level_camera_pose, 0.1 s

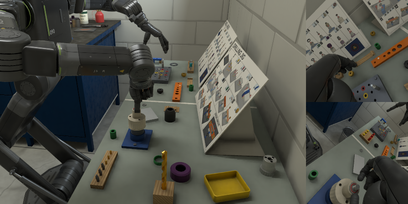R -56 408 743, 0 100 0, -5 0 100, 15, tips 17 25 107, 17 68 108, 6 43 69, -10 41 61, -22 40 56. L 2 362 1261, 0 100 0, -99 0 13, 96, tips 15 12 123, 21 -106 124, 4 -106 125, -13 -107 122, -28 -104 102. Base. Camera 1334, 0 46 89, 100 1 0
R486602436500600500495500600015t500500500i500500500m500500500r500500500l500500500 L501591565500600500401500513096t500500500i500500500m500500500r500500500l500500500 B500500500

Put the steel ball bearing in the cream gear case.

Rm500501503r500498503l500500502 L501590565
